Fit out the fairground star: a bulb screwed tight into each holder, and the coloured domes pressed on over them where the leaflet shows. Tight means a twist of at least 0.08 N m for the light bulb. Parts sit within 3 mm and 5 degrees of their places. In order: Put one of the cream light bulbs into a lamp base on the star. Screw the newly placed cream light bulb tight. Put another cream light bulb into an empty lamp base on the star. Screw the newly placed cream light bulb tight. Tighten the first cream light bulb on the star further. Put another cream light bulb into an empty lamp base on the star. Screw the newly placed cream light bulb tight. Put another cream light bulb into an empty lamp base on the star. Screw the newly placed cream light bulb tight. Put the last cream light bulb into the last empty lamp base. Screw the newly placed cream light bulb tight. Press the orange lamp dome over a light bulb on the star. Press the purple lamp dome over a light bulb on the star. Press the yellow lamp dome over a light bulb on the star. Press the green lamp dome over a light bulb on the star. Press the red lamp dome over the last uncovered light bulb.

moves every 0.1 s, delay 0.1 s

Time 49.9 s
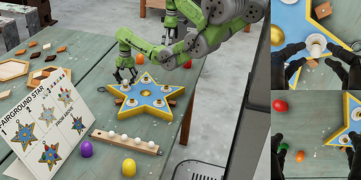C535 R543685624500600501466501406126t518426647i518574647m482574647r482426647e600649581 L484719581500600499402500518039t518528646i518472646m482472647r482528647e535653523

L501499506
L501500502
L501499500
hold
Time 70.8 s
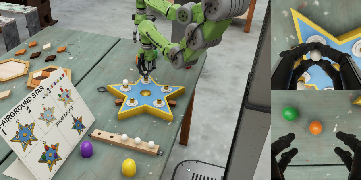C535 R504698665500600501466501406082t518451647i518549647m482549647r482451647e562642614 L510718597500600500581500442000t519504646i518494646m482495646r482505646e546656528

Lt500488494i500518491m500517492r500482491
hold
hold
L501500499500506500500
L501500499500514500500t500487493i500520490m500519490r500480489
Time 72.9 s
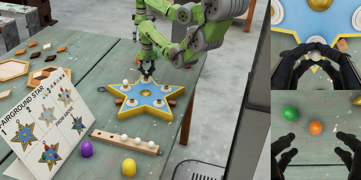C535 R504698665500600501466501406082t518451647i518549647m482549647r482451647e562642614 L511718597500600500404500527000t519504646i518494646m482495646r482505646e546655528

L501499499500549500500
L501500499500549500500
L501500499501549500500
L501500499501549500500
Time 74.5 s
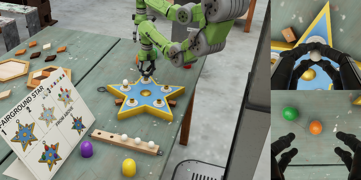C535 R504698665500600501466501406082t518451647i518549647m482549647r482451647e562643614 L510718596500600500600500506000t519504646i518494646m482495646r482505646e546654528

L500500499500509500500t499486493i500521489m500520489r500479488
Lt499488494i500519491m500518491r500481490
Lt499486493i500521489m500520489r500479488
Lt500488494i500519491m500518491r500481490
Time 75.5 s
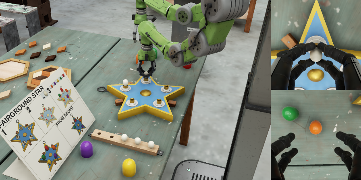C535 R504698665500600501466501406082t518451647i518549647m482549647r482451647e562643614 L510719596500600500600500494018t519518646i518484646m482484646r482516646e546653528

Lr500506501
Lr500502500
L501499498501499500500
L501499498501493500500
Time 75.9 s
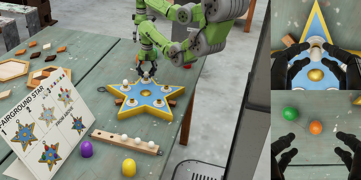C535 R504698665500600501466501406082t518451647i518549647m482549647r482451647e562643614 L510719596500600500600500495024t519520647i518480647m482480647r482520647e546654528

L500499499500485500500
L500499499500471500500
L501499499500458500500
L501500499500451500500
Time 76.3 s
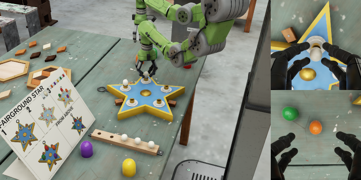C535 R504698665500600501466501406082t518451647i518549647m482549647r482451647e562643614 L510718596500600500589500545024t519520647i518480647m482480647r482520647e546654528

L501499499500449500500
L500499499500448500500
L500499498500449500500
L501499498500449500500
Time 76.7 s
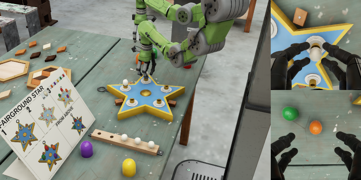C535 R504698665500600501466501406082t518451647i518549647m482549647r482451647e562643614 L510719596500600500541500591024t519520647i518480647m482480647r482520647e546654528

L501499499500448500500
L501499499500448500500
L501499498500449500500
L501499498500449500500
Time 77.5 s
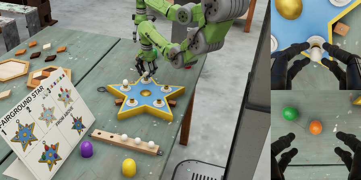C535 R504698665500600501466501406082t518451647i518549647m482549647r482451647e562643614 L511718597500600500408500540024t519520647i518480647m482480647r482520647e546656528

L501499498500449500500
L500498499500448500500
L501499498500448500500
L501499499500448500500
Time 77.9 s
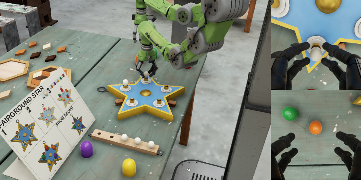C535 R504698665500600501466501406082t518451647i518549647m482549647r482451647e562643614 L511718597500600500407500464024t519520647i518480647m482480647r482520647e546656527

L501500499500449500500
L500499499500449500500
L500499498500449500500
L500499499500448500500
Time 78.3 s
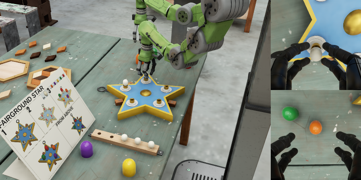C535 R504698665500600501466501406082t518451647i518549647m482549647r482451647e562643614 L510718597500600500460500409024t519520647i518480647m482480647r482520647e546656527

L501499499500448500500
L501499499500448500500
L501499499500449500500
L501499499500450500500
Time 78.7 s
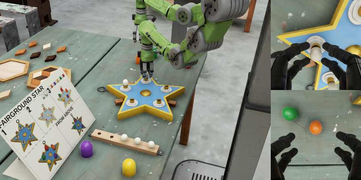C535 R504698665500600501466501406082t518451647i518549647m482549647r482451647e562643614 L510718597500600500536500407024t519520647i518480647m482480647r482520647e546656528

L501499498500453500500
L500499498501465500500
L500499499501478500500
L501499499500490500500
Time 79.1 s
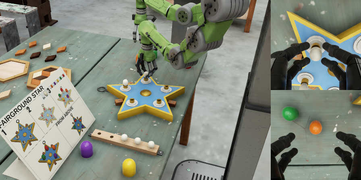C535 R504698665500600501466501406082t518451647i518549647m482549647r482451647e562643614 L510718597500600501579500439024t519520647i518480647m482480647r482520647e546656528

hold
hold
Lt500497500i500503500m500503500r500497500
Lt500495500i500505500m500505500r500495500
hold
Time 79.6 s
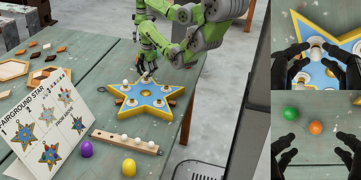C535 R504698665500600501466501406082t518451647i518549647m482549647r482451647e562643614 L510718597500600500580500441020t519518647i518482647m482482647r482518647e546656528

Lt500495500i500505500m500505500r500495500
Lt500495500i500505500m500505500r500495500
Lt500495500i500505500m500505500r500495500
Lt500495500i500505500m500505500r500495500
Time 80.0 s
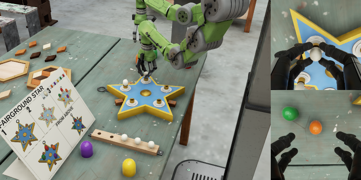C535 R504698665500600501466501406082t518451647i518549647m482549647r482451647e562643614 L510718597500600500580500441006t519511647i518488647m482489647r482511647e546656528

Lt500495500i500505500m500505500r500495500
Lt500495500i500505500m500505500r500495500
Lt500495500i500505500m500506500r500495500
L501500498500501500500t500498499i500504498m500505498r500496498
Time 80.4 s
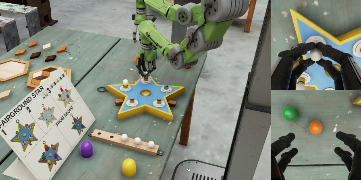C535 R504698665500600501466501406082t518451647i518549647m482549647r482451647e562643614 L510718597500600500580500440000t519506647i518492647m482492648r482507647e546656528

L501500499500506500500t500492496i500513494m500514494r500487494
L501499499500513500500t500487493i500520490m500520490r500481490
L501499499500526500500
L501499499500538500500
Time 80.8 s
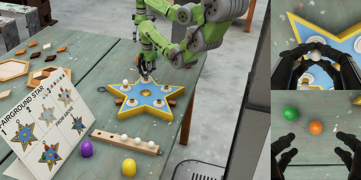C535 R504698665500600501466501406082t518451647i518549647m482549647r482451647e562643614 L510718597500600500566500424000t519505646i518494646m482495647r482505646e546656528

L501499498501545500500t499488494i500519490m500519490r500481491
L501499498501548500500t499486493i500522488m500521488r500479489
L501499499500549500500t500484492i500524487m500523487r500477488
L501499499500550500500t500484491i500525486m500524486r500476486
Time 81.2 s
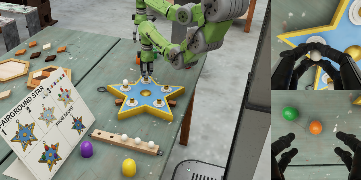C535 R504698665500600501466501406082t518451647i518549647m482549647r482451647e562643614 L510718597501600500500500400000t519504646i518494646m482495646r482505646e546656528

L501499499500550500500
L501499499500549501500
L501499499500549501500
L501499498500549500500
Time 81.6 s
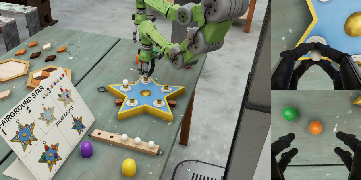C535 R504698665500600501466501406082t518451647i518549647m482549647r482451647e562643614 L511718597500600500432500427000t519504646i518494646m482495646r482505646e547656528

L500499498500549500500
L500499499500549500500
L500499499500549500500
L500499499500549500500
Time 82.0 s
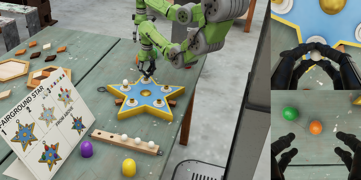C535 R504698665500600501466501406082t518451647i518549647m482549647r482451647e562643614 L511719597500600500400500493000t519504646i518494646m482495646r482505646e546655528

L500499499500550500500
L500499499500550500500e499502501
L500499499501549500500
L501499499500549500500
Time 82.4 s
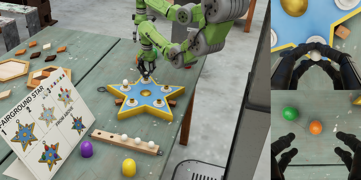C535 R504698665500600501466501406082t518451647i518549647m482549647r482451647e562643614 L511719596500600500422500563000t519504646i518494646m482495646r482505646e546656528

L501499499500549500500
L501499499500549500500
L501499499501549500500
L501500499501549500500
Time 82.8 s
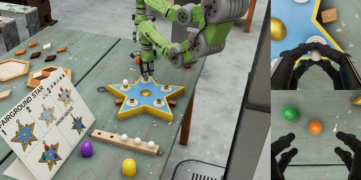C535 R504698665500600501466501406082t518451647i518549647m482549647r482451647e562643614 L511719596500600500486500599000t519504646i518494646m482495646r482505646e546655528

L501500499500549500500
L501499499500550500500
L501499499500550500500
L501500499500549500500
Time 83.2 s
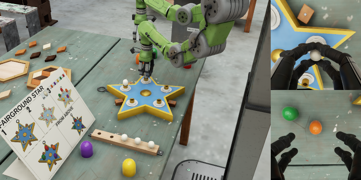C535 R504698665500600501466501406082t518451647i518549647m482549647r482451647e562643614 L510719596500600500565501576000t519504646i518494646m482495646r482505646e546654528

L501500498500549500500
L501499498501549500500
L501500499500547500500e499502500
Re499497501 L501500499500543500500
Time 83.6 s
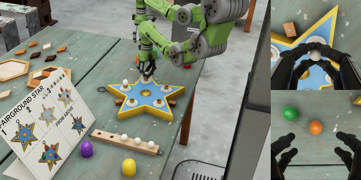C535 R504698665500600501466501406082t518451647i518549647m482549647r482451647e562644614 L510719596500600500597500523000t519504646i518494646m482495646r482505646e546654528

L501499499500532500500e499500501
L500499499500519500500
L500499499500509500500t500487493i500522488m500521488r500480489
Lt500485492i500524487m500523487r500477487
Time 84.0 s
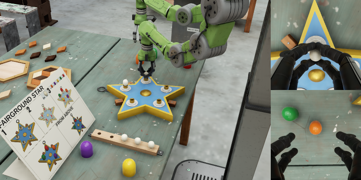C535 R504698665500600501466501406082t518451647i518549647m482549647r482451647e562644614 L510719596500600500599500489000t519504646i518494646m482495646r482505646e546654528

Lt500489495i500518491m500517491r500483492
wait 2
Lt499497497i500509495m500508495r500492495
Lt499512500i500492499m500491499r500509499
Lt500522500i500480500m500479500r500521500
Lt500521501i500478501m500479501r500521501
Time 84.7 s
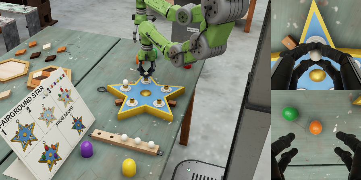C535 R504698665500600501466501406082t518451647i518549647m482549647r482451647e562644614 L510719596500600500599500489001t518510646i518492645m482492645r482508645e546654528

Li500482501m500483501r500517501
Li500492500r500508500
Lm500497500r500503500
L501499498500499500500
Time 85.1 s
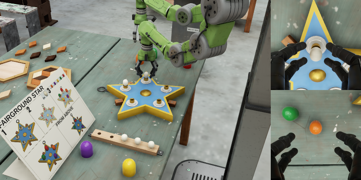C535 R504698665500600501466501406082t518451647i518549647m482549647r482451647e562644614 L510719596500600500599500489039t518528647i518472646m482473647r482528646e546654528

L501499498500495500500
L501500498500488500500
L501500497500478500500
L501499497501468500500
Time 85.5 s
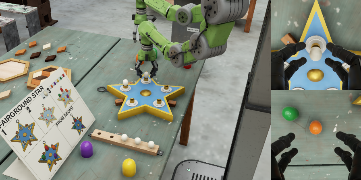C535 R504698665500600501466501406082t518451647i518549647m482549647r482451647e562644614 L510719596500600500600500502040t518528647i518472646m482472647r482528646e546654528

L502499497501460500500
L503499497500457500500
L504500497500456500500
L504499498500456500500
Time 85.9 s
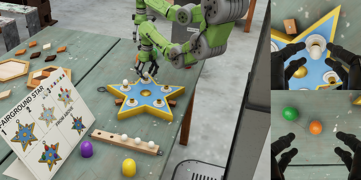C535 R504698665500600501466501406082t518451647i518549647m482549647r482451647e562644614 L511719595500600500581500559040t518528647i518472646m482472647r482528646e547656527

L504499499500456500500
L504499501500456500500
L504500502500456500500
L504499503500456500500
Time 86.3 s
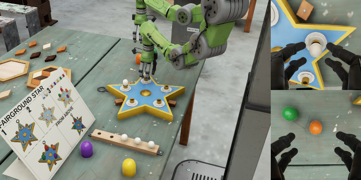C535 R504698665500600501466501406082t518451647i518549647m482549647r482451647e562644614 L513719596500600500518500598040t518528647i518472646m482472647r482528646e548656527

L504499503500455500500
L503499504500456500500
L501500504500459500500
L500499504500463500500
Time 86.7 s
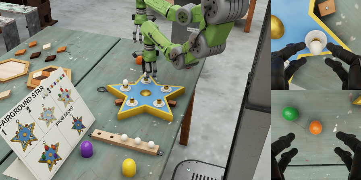C535 R504698665500600501466501406082t518451647i518549647m482549647r482451647e562644614 L514719598500600500461500592040t518528647i518472646m482472647r482528646e547656528

L500499503500474500500
L500499502500484500500
L501500499500492500500
hold
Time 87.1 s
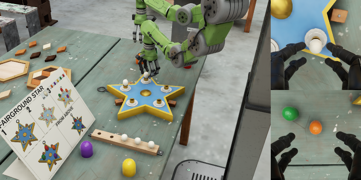C535 R504698665500600501466501406082t518451647i518549647m482549647r482451647e562644614 L514719600500600499431501572040t518528647i518472646m482472647r482528646e547656530

hold
hold
Lt500495500i500504500m500505500r500495500
hold
Lt500495500i500504500m500505500
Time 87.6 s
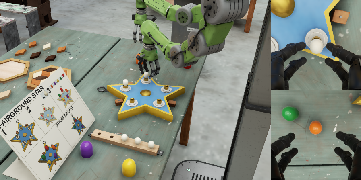C535 R504698665500600501466501406082t518451647i518549647m482549647r482451647e562644614 L514719599500600500431500572036t518526647i518473646m482474647r482526646e547656530

Lt500495500i500504500m500505500r500495500
Lt500495500i500504500m500505500r500496500
Lt500495500i500504500m500505500r500496500
Lt500499500i500504500m500505500r500495500
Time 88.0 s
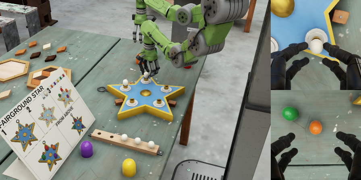C535 R504698665500600501466501406082t518451647i518549647m482549647r482451647e562644614 L514719599500600500431500572026t518520647i518478646m482480647r482521646e547656530

Li500504500m500505500
Lt500501499i500504500m500505500r500496500
Li500499500m500505500r500495500
Li500499500m500505500
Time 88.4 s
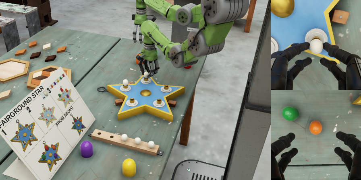C535 R504698665500600501466501406082t518451647i518549647m482549647r482451647e562644614 L514719599500600499431500572023t518521647i518481647m482485647r482516646e547656530

Lm500505500r500495500
L500499499500501500500t500501500m500505500r500495500
L501499499500503500500m500505500r500495500
L501499498500506500500m500505500r500495500
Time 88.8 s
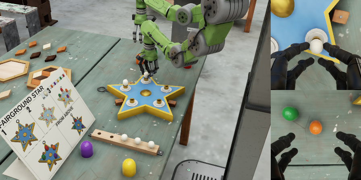C535 R504698665500600501466501406082t518451647i518549647m482549647r482451647e562644614 L514719599500600499432501573025t518521646i518480647m482491647r482511647e547655530

L502499497500510500500m500504500r500495500
L502499497500515500500m500501500r500497500
L502499497501519500500t500493498i500511497m500511495r500490495
L502499496501522500500t500498500i500502500m500503499r500497499
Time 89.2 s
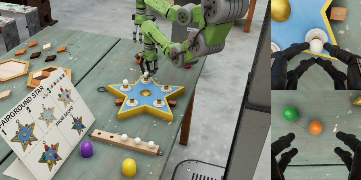C535 R504698665500600501466501406082t518451647i518549647m482549647r482451647e562644614 L515719599500600499446501584026t518522646i518480647m482493647r482507647e547656529

L502499495500525500500t500496501i500499500r500497500
L501499495500526500500t500496499i500508498m500509496r500492497
L501500494500526500500t500489495i500519492m500519489r500481490
L501500494500527500500t500483491i500529486m500528482r500472482
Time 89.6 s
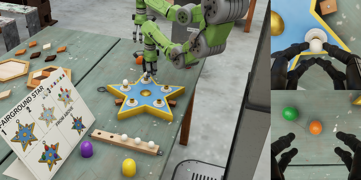C535 R504698665500600501466501406082t518451647i518549647m482549647r482451647e562644614 L515719597500600500481500598022t519519647i518481646m482494647r482506647e548656527

L501499495500527501500i500527487m500527483r500473483
L501499495500526501500t500482493m500527484r500473484
L500498495500526500500i500526488
L499498495500527499500
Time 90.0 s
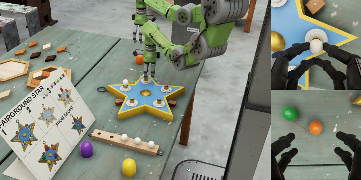C535 R504698665500600501466501406082t518451647i518549647m482549647r482451647e562644614 L515719595499600499522501598019t519518645i518483646m482495646r482505646e549657526

L499498495501527500500
L499498495501526500500
L498499495500526500500t500485494i500523491m500524487r500477487
L498499496500527500500t500491497i500515495m500516493r500485493
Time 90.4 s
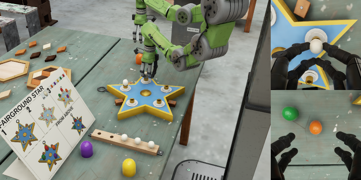C535 R504698665500600501466501406082t518451647i518549647m482549647r482451647e562644614 L514719593500600500559500581019t519518646i518483646m482495646r482505646e549657525

L498498496500527501500t500493497i500511496m500513494r500487494
L497499496500526500500t500493498i500512496
L497499497500526500500
L497499497501527500500
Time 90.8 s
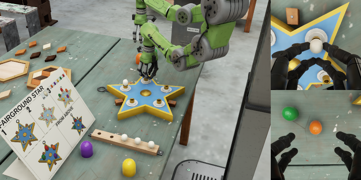C535 R504698665500600501466501406082t518451647i518549647m482549647r482451647e562644614 L512719592500600500586500551020t519519646i518483646m482495647r482506646e548656524

L497499497501527500500
L497499498500525500500
L497499499500523500500
L498499499500520500500
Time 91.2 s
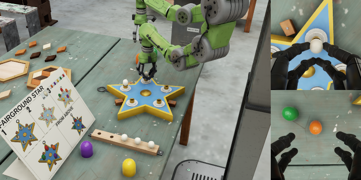C535 R504698665500600501466501406082t518451647i518549647m482549647r482451647e562644614 L511719592500600500599500514020t519519646i518482646m482495647r482506646e547655524

L499499499500517500500
L499499499500512500500
L499499499500507500500t499490496i501515495m500517492r500484492
L500499499500504500500t499492497i501512496m500514494r500487494
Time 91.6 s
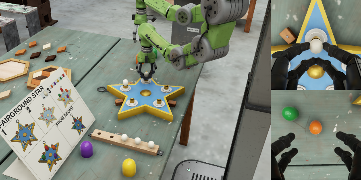C535 R504698665500600501466501406082t518451647i518549647m482549647r482451647e562644614 L510719592500600500600500491020t519519646i518482646m482495647r482506646e547655524

Li501512496
Li501512496m500514493
Li501512496
hold
Lt500496499i500506498m500507497r500493497
Lt500499500i500501500m500500501r500499500
Lt500501500i500499500m500499500r500501500
Lt500502500i500498500m500498500r500501500
